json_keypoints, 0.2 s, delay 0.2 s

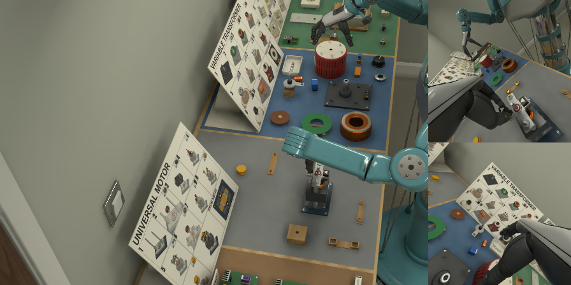R 419 -209 1048, 0 0 -100, 100 0 0, 96, tips 15 -12 123, 21 106 124, 4 106 125. L 413 290 999, -2 0 -100, -1 100 0, 5, tips 15 -33 124, 15 -60 125, 7 -45 63. Base. Camera 262 1402 2280, 25 -65 -72, -96 -26 -10
{"right": {"points": [418.9, -209.4, 1168.4, 360.9, -209.4, 1048.4, 476.9, -209.4, 1048.4], "thumb": [15.1, -11.9, 123.1], "index": [21.2, 105.6, 124.3], "middle": [4.1, 106.2, 125.3]}, "left": {"points": [415.2, 289.9, 1119.2, 412.5, 302.0, 999.2, 412.8, 277.2, 999.2], "thumb": [15.2, -32.7, 124.1], "index": [15.5, -60.3, 125.4], "middle": [6.9, -44.6, 63.2]}, "base": [0.0, 0.0, 0.000]}

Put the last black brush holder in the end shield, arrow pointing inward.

{"right": {"points": [418.8, -209.4, 1168.4, 360.8, -209.4, 1048.4, 476.8, -209.4, 1048.4]}, "left": {"points": [415.9, 289.4, 1115.8, 413.3, 299.0, 995.8, 413.5, 279.0, 995.9], "thumb": [16.2, -45.2, 120.2], "index": [17.5, -47.6, 121.1], "middle": [6.9, -44.7, 63.2]}}
